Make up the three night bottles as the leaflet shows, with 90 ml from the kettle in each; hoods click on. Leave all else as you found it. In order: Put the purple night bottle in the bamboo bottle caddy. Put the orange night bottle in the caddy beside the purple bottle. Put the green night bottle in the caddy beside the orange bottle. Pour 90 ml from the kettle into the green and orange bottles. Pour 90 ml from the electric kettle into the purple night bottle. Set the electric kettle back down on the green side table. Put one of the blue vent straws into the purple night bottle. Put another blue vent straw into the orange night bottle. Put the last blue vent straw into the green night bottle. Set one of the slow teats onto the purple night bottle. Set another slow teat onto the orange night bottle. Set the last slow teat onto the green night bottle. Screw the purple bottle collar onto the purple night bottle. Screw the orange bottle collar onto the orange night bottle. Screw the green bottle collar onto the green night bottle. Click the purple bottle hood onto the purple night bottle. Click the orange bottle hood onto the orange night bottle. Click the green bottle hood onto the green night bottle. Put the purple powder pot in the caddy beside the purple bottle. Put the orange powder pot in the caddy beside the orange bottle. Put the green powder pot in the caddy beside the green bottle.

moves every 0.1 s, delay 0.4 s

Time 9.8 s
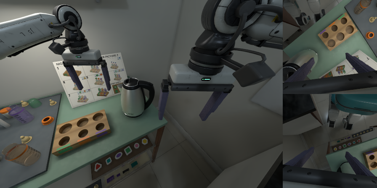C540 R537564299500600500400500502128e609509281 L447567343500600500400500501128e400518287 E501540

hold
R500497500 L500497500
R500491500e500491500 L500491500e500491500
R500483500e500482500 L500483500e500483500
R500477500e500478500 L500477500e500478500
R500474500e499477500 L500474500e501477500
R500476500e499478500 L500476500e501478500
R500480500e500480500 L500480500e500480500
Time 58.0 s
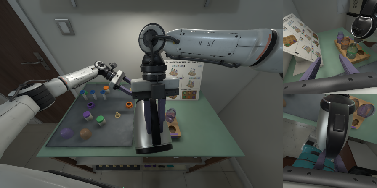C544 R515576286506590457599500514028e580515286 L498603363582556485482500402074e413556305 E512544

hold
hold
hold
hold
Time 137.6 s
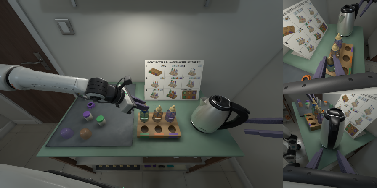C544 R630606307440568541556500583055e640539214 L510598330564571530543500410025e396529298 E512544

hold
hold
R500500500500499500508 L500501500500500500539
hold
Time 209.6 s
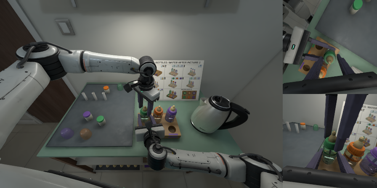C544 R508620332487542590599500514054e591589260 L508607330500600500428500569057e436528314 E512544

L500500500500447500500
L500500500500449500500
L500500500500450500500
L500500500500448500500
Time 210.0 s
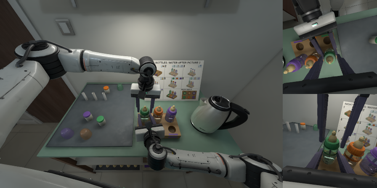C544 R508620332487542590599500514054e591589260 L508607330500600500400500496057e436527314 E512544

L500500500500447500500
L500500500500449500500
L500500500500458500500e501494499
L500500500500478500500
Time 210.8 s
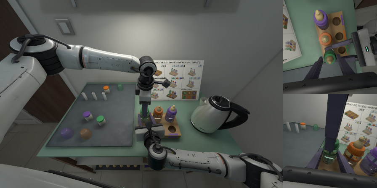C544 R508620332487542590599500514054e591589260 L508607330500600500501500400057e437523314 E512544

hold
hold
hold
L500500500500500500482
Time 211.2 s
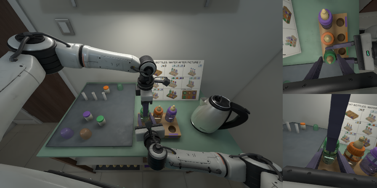C544 R508620332487542590599500514054e591589260 L508607330500600500506500400057e437522314 E512544

hold
hold
hold
hold
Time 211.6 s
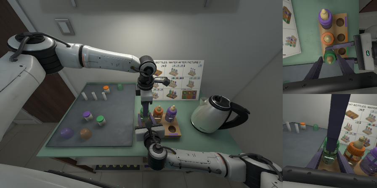C544 R508620332487542590599500514054e591589260 L508607330500600500505500400057e437523314 E512544

hold
L500500500501503500500
L500500500501522500493
L500500500500542500504
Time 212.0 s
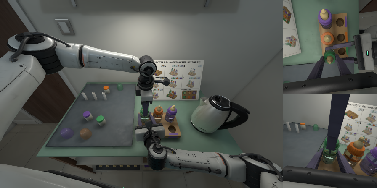C544 R508620332487542590599500514054e591589260 L508607329500600499505499400046e437523314 E512544

L500500500500550500500
L500500500500552500500
L500500500500552500500
L500500500500552500500e500500500
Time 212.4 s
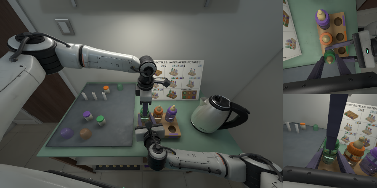C544 R508620332487542590599500514054e591589260 L508607329500600500499500400045e437523314 E512544

L500500500500552500500
L500500500500552500500
L500500500500551500500
L500500500500551500500
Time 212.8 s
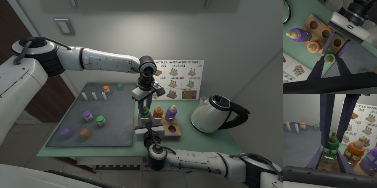C544 R508620332487542590599500514054e591589260 L508607330500600500423500436045e436526314 E512544

L500500500500552500500
L500500500500551500500
L500500500500542500500
L499500500500531500500e500499500
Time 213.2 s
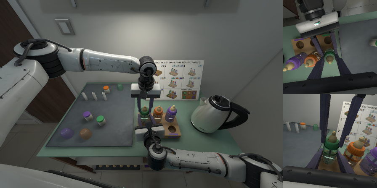C544 R508620332487542590599500514054e591589260 L508607330500600500400500500045e436527314 E512544

L499500499500518500500
hold
L500500500
hold
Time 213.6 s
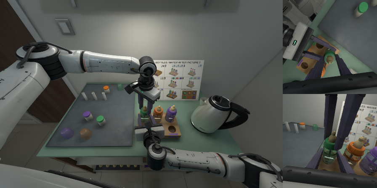C544 R508620332488542590599500513054e590590261 L509607330500600500431500573046e436529314 E512544

hold
hold
hold
hold
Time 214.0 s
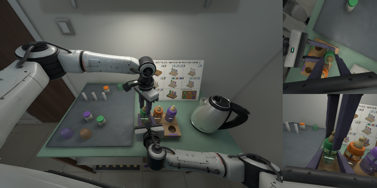C544 R508620332488542590599500513054e590590260 L508607329500600500443500582045e435528314 E512544

hold
hold
hold
hold
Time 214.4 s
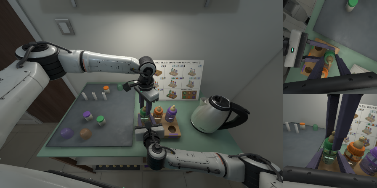C544 R508620332488542590599500513054e591590261 L508607329500600500443500582045e436528314 E512544

R500500499500499500510 L500500500500502500527
R500500499499499500509
hold
hold
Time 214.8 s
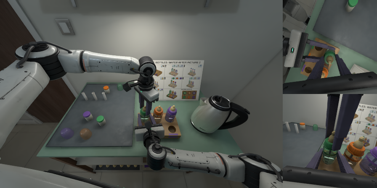C544 R508620332488542590599500514054e591590260 L508607329500600500443500582045e436528314 E512544

hold
hold
R500500497 L500496500
R502500487 L499487500
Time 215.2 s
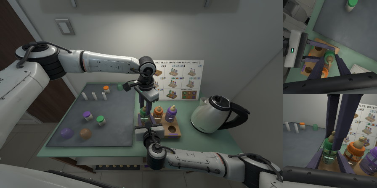C544 R508620332488543590599500513060e591590261 L508607329500600500443500582045e436528314 E512544

R504500477 L494481499500499500500
R507500470 L484485497500496501500
R513499470500499500500 L472491495500490500500
R522498476500496500500 L459496493500479500500
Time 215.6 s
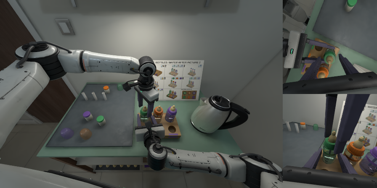C544 R508620332487543589599500514063e591589260 L508607329500600500444500583072e435528314 E512544

R530497484500495500500 L452499492500467500500
R533496489500494500500e544474484 L453501491499458500500e457496484
R534497491499493499500e545469481 L456503491499453501500
R535497492499492499500 L457504492499451501500
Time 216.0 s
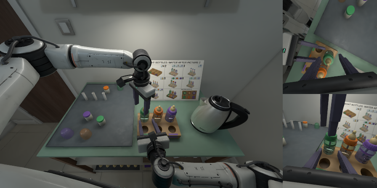C544 R512620320486543589599500515063e596591255 L501600328500600500438500578072e428525313 E512544

R535496492499492500500 L458505492500450500500
R534496492499493500500 L458506491500450500500
R534497492499493500500 L458507491499451501500
R534497492499493499500 L458508492499451501500e470505473
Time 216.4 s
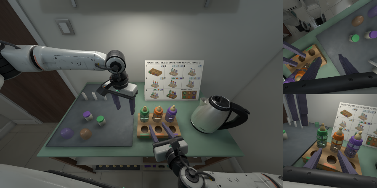C544 R526619314478543587597500525063e615581247 L481601324500600500404500529072e408523305 E512544

R535497491499493499500 L458508491500451500500e469506468
R534497491500493500500 L458508491500451500500e471508466
R533499490500493500500 L459509491499451500500
R531499490499493500500 L459509492500451501500
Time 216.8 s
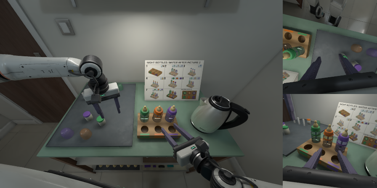C544 R540617311469545584594500535063e632564232 L464603321501600501407501463072e392526294 E512544

R527500490499494500500 L459509491500451501500
R522500492499495500500 L458509491500450500500
R516501493499496500500 L458510491499451500500
R508501496 L459510492499451501500
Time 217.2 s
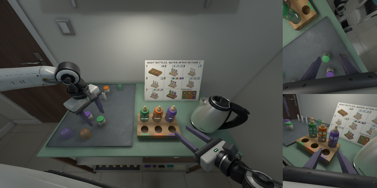C544 R557616306459546579589500546063e638550214 L443607317501600500468500405072e378530279 E512544

L459510492500451501500
L459511492500453501500e494509465
R500500500 L461511492500460500500e496510468
L465510493500473501500
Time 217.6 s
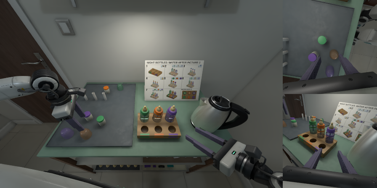C544 R566616303453547575585500553063e639542204 L427611313501600500534500406072e370535261 E512544

L473508494500486501500
L486504497
hold
L500500501500500500500
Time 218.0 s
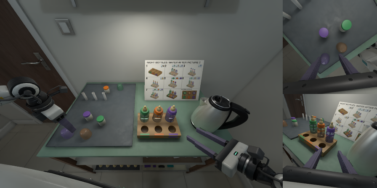C544 R568616302453547574584500554063e639542204 L406616309501600500591499458072e367539245 E512544

hold
hold
hold
hold
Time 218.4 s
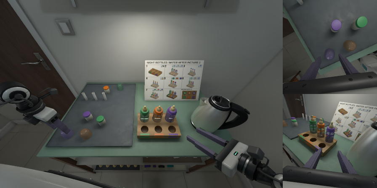C544 R568616302453547575585500553063e639542204 L399618307500600500595500470072e367540240 E512544

hold
hold
hold
hold
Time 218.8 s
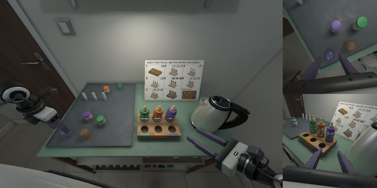C544 R568616302453547575585500553063e639542204 L399618307500600500596500470072e367540240 E512544

L500509500
L499520500
L499526500
L500527500
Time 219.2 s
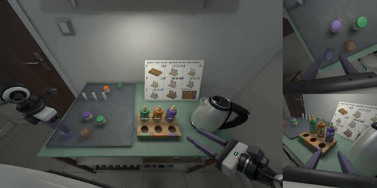C544 R568616302453547575585500553063e639542204 L399618307500600500596500470072e367540240 E512544

L499523499
L499515499
L500507500
L500502500
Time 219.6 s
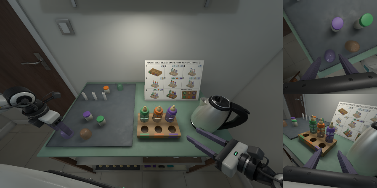C544 R568616302453547575585500553063e639542204 L399624307500600500596500470072e367539242 E512544

hold
hold
hold
hold
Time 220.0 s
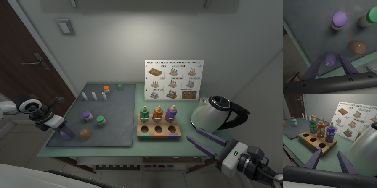C544 R568616302453547575585500553063e639542204 L399633307500600500595500470072e367539245 E512544

hold
hold
hold
hold
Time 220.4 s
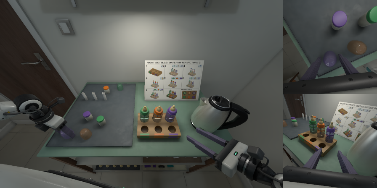C544 R568616302453547575585500553063e639542204 L399633307500600500596500470072e367539244 E512544

hold
hold
hold
L500500500500500500473
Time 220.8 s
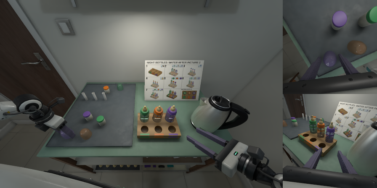C544 R568616302453547575585500553063e639542204 L399633307500600500596500470072e367539244 E512544

hold
hold
hold
hold
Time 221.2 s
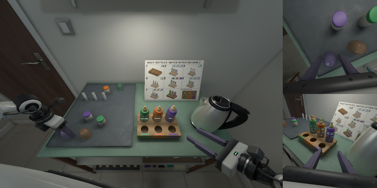C544 R568616302453547575585500553063e639542204 L399633307500600500596500470072e367539244 E512544

hold
hold
hold
L500499500500500500497
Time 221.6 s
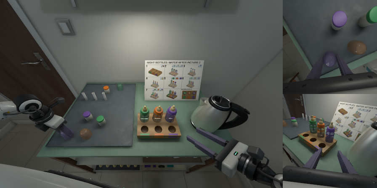C544 R568616302453547575585500553063e639542204 L399633307500600500596500470049e367539244 E512544

L501489500
L504475501
L512468502e500503497
L521467503e501503507
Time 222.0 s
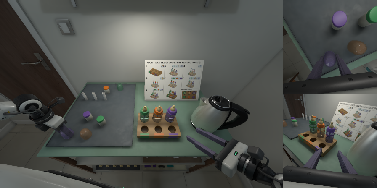C544 R568616302453547575585500553063e639542204 L399633307500600500596500470047e367539244 E512544

L531468505500502501500
L539469506499503500500
L543472506499504500500
L546475506500505500500
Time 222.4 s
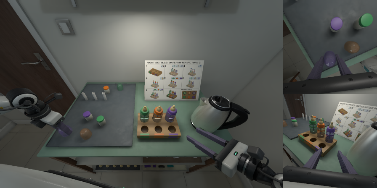C544 R568616302453547575585500553063e639542204 L401624307500600500596500470047e367539243 E512544

L548478507500506500500
L549480508500506499500
L550483507499506499500e521482545
L550485507499506499500e526480545
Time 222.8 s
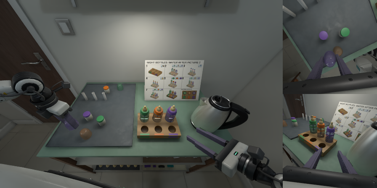C544 R568616302453547575585500553063e639542204 L417610310500600500594500466047e368537254 E512544

L550486508500506500500e531481544
L551487508500506499500e535483541
L552489507500506499500
L552491507500506499500
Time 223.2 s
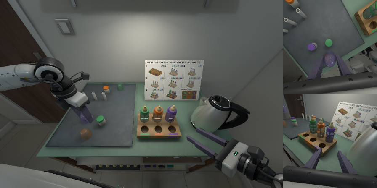C544 R568616302453547575585500553063e639542204 L439601313500600500591500458047e376530274 E512544

L552492508500506499500
L552492508501506499500
L552493508501506499500
L552494508500506499500e548492520
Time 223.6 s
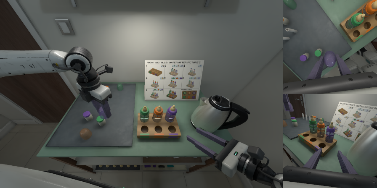C544 R568616302453547575585500553063e639542204 L459595316499600499587500451047e391522293 E512544

L552496508500506500500e549492516
L552496508501506500500
L552497508500506499500
L552498508500506499500
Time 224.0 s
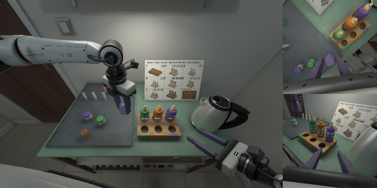C544 R568616302453547575585500553063e639542204 L485591320500600500581500442047e412518306 E512544

L552499508501506499500
L552500508501506499500
L550501508501506499500
L547503508501505499500
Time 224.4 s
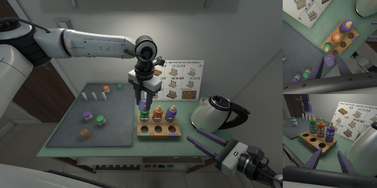C544 R568616302453547575585500553063e639542204 L509590324499600499576500435047e435516312 E512544

L541504507501503499500
L535505507501502499500
L521504505
L507502503
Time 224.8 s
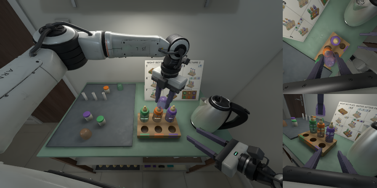C544 R568616302453547575585500553063e639542204 L532590327499600499569500428047e459519312 E512544

hold
hold
hold
hold
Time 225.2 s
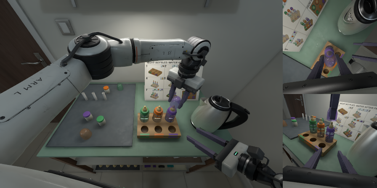C544 R568616302453547575585500553063e639542204 L547592329500600499567500425047e475522307 E512544

hold
L500499501
hold
hold
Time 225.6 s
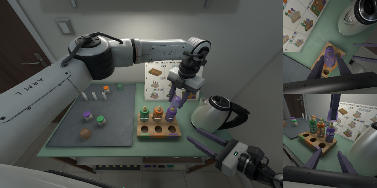C544 R568616302453547575585500553063e639542204 L547592330500600500567500425047e475522307 E512544

hold
hold
hold
hold
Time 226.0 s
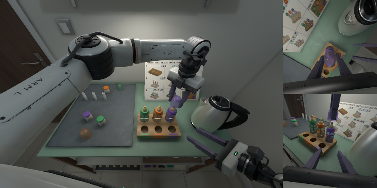C544 R568616302453547575585500553063e639542204 L547591330500600500567500426047e475522307 E512544

hold
hold
hold
hold
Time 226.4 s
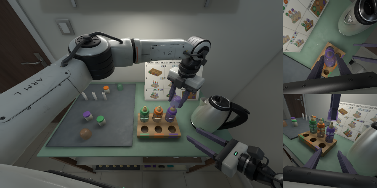C544 R568616302453547575585500553063e639542204 L547591330500600500567500426047e475522307 E512544

hold
L499503501500500500493
L498506501
L498512500
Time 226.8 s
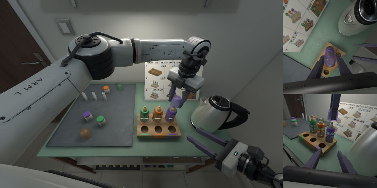C544 R568616302453547575585500553063e639542204 L547591330500600500567500426047e475522307 E512544

L500518500500500500504
L500522500500500500504
L500522500
L500518500
